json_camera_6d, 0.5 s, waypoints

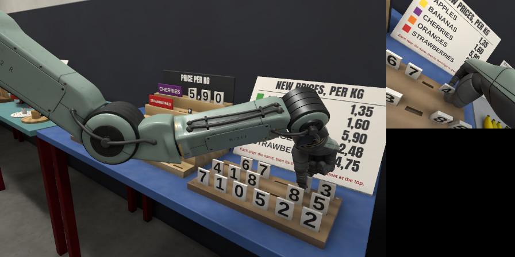R 286 130 638, 8 91 41, 69 -35 63, 5, tips 20 39 148, 21 74 150, 8 53 89, -13 49 80. Base. Camera 369, 2 -95 -31
{"arm": {"position": [0.286, 0.130, 0.638], "rotation": [-0.722, -0.231, 0.652, 0.687, -0.355, 0.635], "gripper": 0.005, "thumb": [0.020, 0.039, 0.148], "index": [0.021, 0.074, 0.150], "middle": [0.008, 0.053, 0.089], "ring": [-0.013, 0.049, 0.080]}, "base": [0.000, 0.000, 0.000]}

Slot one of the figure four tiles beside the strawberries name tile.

{"arm": {"position": [0.285, 0.132, 0.641], "rotation": [-0.722, -0.230, 0.653, 0.687, -0.355, 0.634], "gripper": 0.000, "thumb": [0.020, 0.043, 0.148], "index": [0.021, 0.067, 0.150], "middle": [0.008, 0.053, 0.089], "ring": [-0.013, 0.049, 0.079]}, "base": [0.000, 0.000, 0.000]}
